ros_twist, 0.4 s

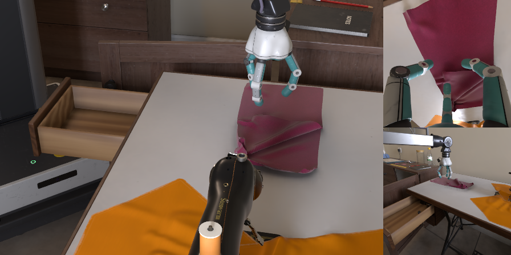R 1015 248 815, 1 0 -100, 100 0 1, 64, tips 0 -39 147, 35 20 147, -34 20 147. Camera 1883 -502 1458, -71 46 -54, 54 84 0

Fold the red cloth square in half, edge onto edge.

twist: {linear: {x: 0.012, y: -0.028, z: 0.000}, angular: {x: 0.01, y: -0.01, z: 0.00}}
gripper: {position: 0.030}
thumb: {thumb_x: 0.000, thumb_y: 0.037, thumb_z: 0.000}
index: {index_x: -0.031, index_y: -0.018, index_z: 0.000}
middle: {middle_x: 0.031, middle_y: -0.019, middle_z: 0.000}
